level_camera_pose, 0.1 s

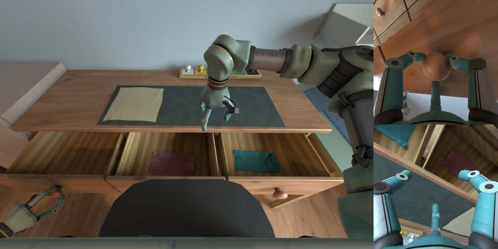R 95 412 372, 1 100 0, -100 1 0, 98, tips 0 -57 147, 50 28 147, -49 28 147. L -553 658 166, 32 41 86, -95 18 27, 40, tips 0 27 145, 27 -15 145, -23 -13 145. Base. Head 0 50. Camera 1390, 0 77 63, 100 0 0
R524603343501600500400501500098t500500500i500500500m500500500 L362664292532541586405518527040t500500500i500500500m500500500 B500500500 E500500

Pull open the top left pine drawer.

R524603343501600500400501500099 L362664290531540586405518526025t500485493i473513487m521507490
